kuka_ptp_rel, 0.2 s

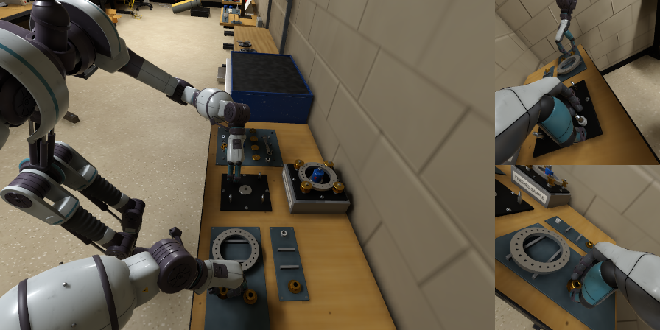R joints 10 78 -11 122 46 -45 38, 554 -432 839, -1 0 -100, 99 12 -1, 18, tips 22 38 153, 33 77 155, 9 76 154. L joints 58 38 -49 111 72 -71 -29, 576 29 841, -4 -2 -100, -14 99 -2, 38, tips 21 -29 153, 34 -87 155, 9 -88 155. Torso joints 480. Base. Camera 548 -707 1554, 9 74 -66, 100 -5 8

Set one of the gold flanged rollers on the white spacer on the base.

R: PTP_REL {A1 4.41, A2 -1.89, A3 -1.05, A4 3.20, A5 -0.15, A6 -5.77, A7 0.87}
R: GRIP(2.9)
R: SET_middle({middle_x 0.0, middle_y -1.1, middle_z -0.7})
L: PTP_REL {A1 2.45, A2 0.42, A3 1.37, A4 0.39, A5 2.01, A6 -2.34, A7 1.27}
L: GRIP(38.3)
